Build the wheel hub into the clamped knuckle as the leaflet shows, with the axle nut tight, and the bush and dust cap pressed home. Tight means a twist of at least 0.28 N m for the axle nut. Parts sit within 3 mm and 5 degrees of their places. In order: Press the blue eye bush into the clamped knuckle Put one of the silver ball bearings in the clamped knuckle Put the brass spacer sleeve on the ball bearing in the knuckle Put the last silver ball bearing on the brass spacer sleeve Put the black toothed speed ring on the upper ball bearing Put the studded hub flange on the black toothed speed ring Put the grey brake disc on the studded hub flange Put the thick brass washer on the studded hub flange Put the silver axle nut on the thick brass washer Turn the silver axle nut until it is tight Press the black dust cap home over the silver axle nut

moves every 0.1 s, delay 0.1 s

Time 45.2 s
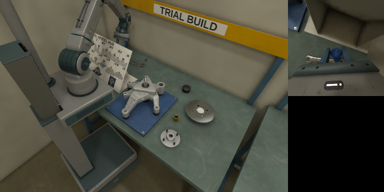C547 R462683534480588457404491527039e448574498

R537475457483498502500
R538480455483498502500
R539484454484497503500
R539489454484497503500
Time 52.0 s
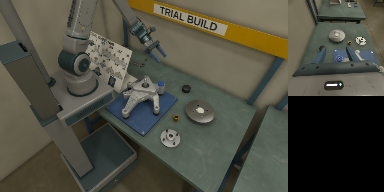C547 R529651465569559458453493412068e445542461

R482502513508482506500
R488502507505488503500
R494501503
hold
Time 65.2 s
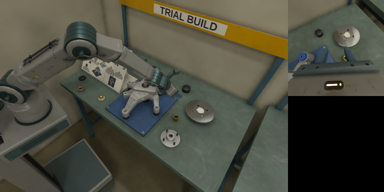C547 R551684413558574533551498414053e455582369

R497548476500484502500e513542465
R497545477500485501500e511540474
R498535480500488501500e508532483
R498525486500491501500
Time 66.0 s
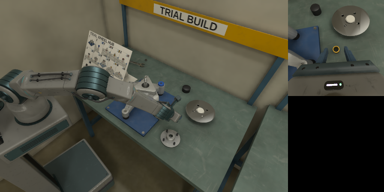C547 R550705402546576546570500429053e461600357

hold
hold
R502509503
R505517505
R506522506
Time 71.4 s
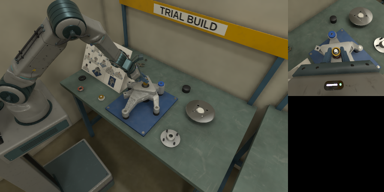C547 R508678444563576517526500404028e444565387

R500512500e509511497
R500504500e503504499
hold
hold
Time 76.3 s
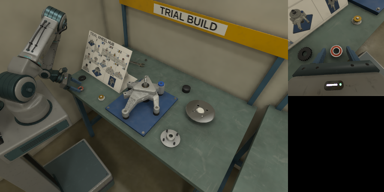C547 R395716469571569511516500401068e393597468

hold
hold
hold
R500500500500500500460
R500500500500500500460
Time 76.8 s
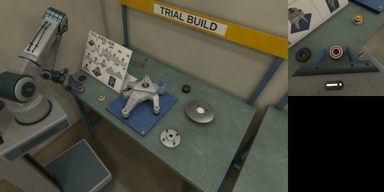C547 R396717470571569512516500401059e393597469

R500500500500500500460
R500500500500500500490
R501493499500500500490
R502480499500500500490
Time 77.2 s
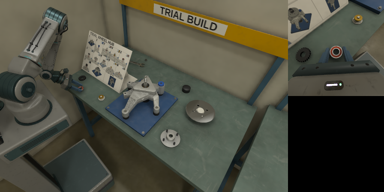C547 R396716470571569512516500401043e393596468

R512470497500501500500e513470485
R528467494500504500500
R544469490500506500500
R552472488500506500500
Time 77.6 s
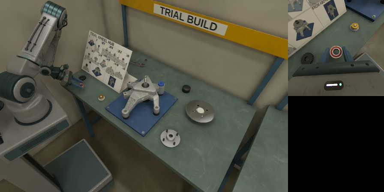C547 R403705468571570509513500401043e401583460

R554475487500506499500
R554476488500507499500
R554476488500507499500
R553476488500506500500e522473463
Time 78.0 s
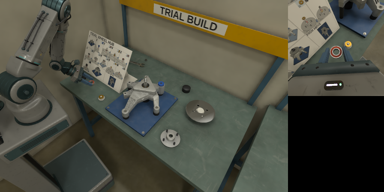C547 R428694462572569502502500400043e411570446

R553476488500506500500
R553476488500506500500
R554476489500507499500
R554476488500507499500
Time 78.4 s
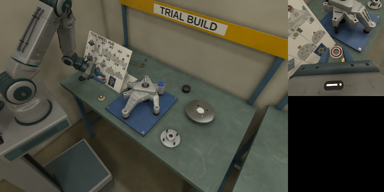C547 R449684457572569495494500400043e417560432

R553476488500506500500
R553475488500506500500
R553475488500506500500
R553476488500506500500
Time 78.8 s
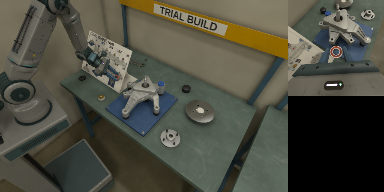C547 R469676453571569490486500401043e420554421

R552476488500506499500e509495480
R551477489500506499500
R543480491500506500500
R532485493500504500500
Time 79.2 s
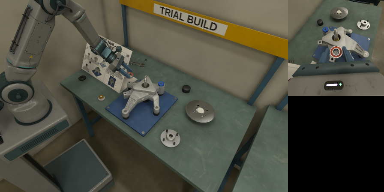C547 R490667448570569483477500403043e423553414

R519491496
R508496498500501499500
hold
hold
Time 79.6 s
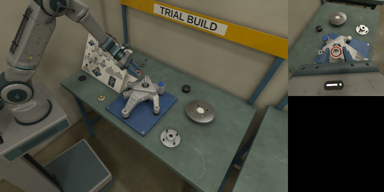C547 R497663446570569481474500403043e424553413

hold
R512500497
R524500494
R530502492
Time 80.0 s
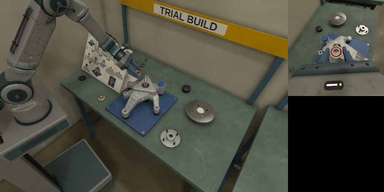C547 R501663445570569481474500403043e426554412

R526505493
R516509496
R506515499
R501518500
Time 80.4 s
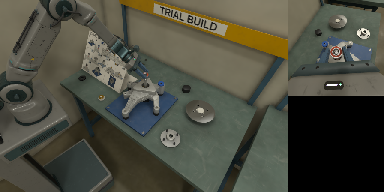C547 R508666443570569481474500403043e430558413

R499519500
R500521500
R499524500
R500524500501500501500
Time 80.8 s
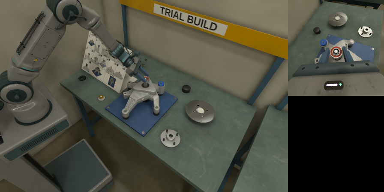C547 R508675443570569481474500403043e434563416

R500521500
R500512500
hold
hold
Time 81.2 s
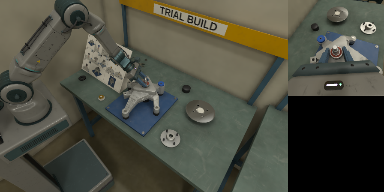C547 R508682443569570481474500403043e436567417

R500500500500500500525
hold
hold
hold
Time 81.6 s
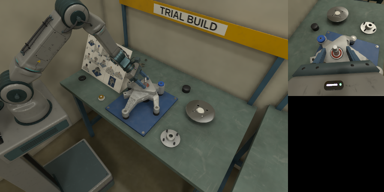C547 R508682443569570481474500403068e436567417

R499498500
R497488501
R494475502e489484491
R487463504
R479461506500499500511
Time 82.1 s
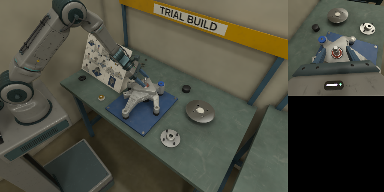C547 R507675444569570482474500403068e432561415

R466477514500494499500
R455498520500490499500
R450514523499488500500
R451518523500488500500
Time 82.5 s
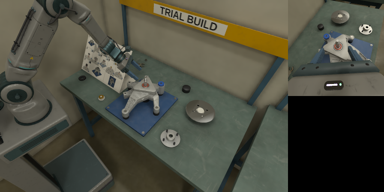C547 R492668450571569488483501401079e423554416

R450520522500489500500
R450520522500489500500e497507517
R450520522500489500500
R451520522500489500500
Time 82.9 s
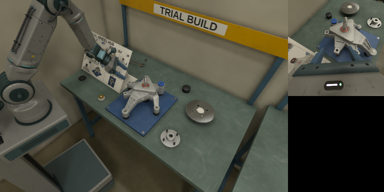C547 R472676459572569500500500400079e421557423

R450520522500489499500
R450520523500489499500
R450520523500489500500
R450520522500489500500
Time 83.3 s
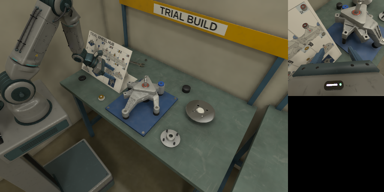C547 R449685470572568512517500401079e418563434

R450520522500489500500
R450520522500489500500
R450520522501489500500e487523529
R449520522501489500500e485525529
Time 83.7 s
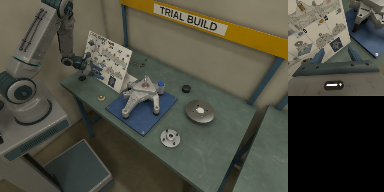C547 R431693478570568522530500405079e413571447

R449520522500489500500e480525529
R449519523500489500500e477525528
R450519522500489500500
R450519521500489500500
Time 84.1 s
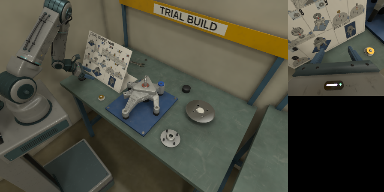C547 R410701487566567533544500410079e404581458

R451519521500489500500
R455517520501490500500
R465513515501492500500
R476509510500495500500e486514509
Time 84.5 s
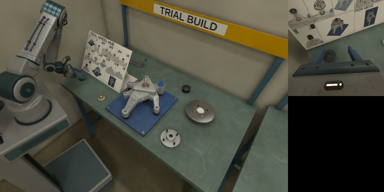C547 R391708496561567542557500418079e393590466

R488505505500497500500e495508504
R496502502e499503501
Re501500500
hold
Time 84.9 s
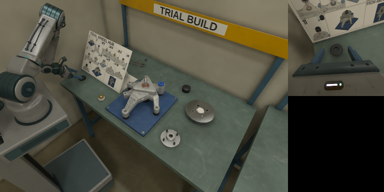C547 R387710498560567544560500420079e392592467

R501501500
R504508503
R508515506
R510519507
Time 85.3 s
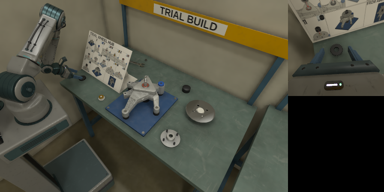C547 R388712498559567544560500420079e393595468

R509517506
R506512505
R504507503
hold
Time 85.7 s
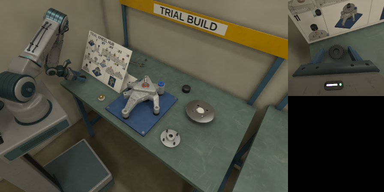C547 R391718501559567544560500420079e394599469

R501501500
R500500500500500500460
R500500500500500500460
R500499500500500500460
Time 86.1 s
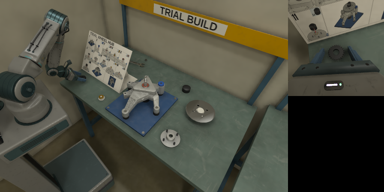C547 R391719501560567544560500420055e394599469

R500500500500500500490
R500497500500500500490
R501487499500500500490
R504475497500501500500
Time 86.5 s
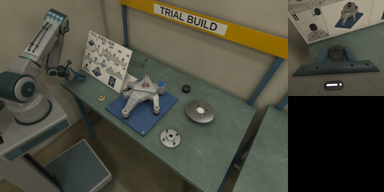C547 R391717501559567544560500420054e394598469

R518469491500504500500e513471485
R532470484500508500500e521470481
R545474478500511500500e525472479
R549476475500512499500e525473477
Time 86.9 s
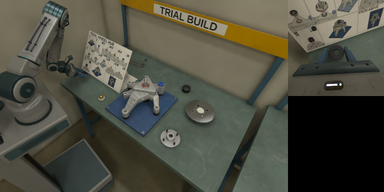C547 R402705495563567539552500415054e401585462

R552477474500513499500
R552478474500513500500
R552478474500513500500
R551478473499512500500
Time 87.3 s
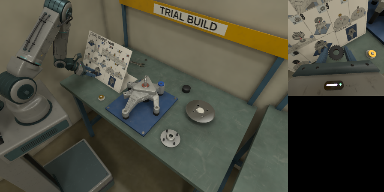C547 R423696485569567527536500407054e410575451

R551477474499512500500
R552477474500513500500
R551478474500513499500e516480469
R551478474500513499500e514481470
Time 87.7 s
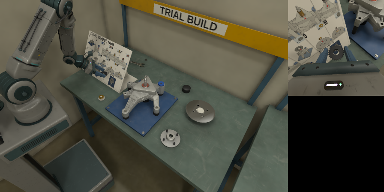C547 R444687474573567514519500402054e417565438

R551478474500513499500
R551477474500512500500
R550477474500512500500
R551477473500513500500
